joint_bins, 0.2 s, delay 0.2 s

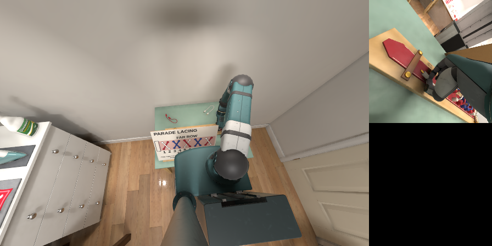R joints 22 79 81 59 163, 412 -144 20, 2 18 -98, -99 14 0, 0, tips 18 39 107, 19 52 108, 6 44 72. Torso joints 833. Base. Head -6 63. Camera 2 167 965, 45 -4 -89, -10 -100 0

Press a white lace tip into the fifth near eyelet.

128 120 135 128 128 0 128 126 129 128 130 129 128 128 127 128 128 128 128 128 128
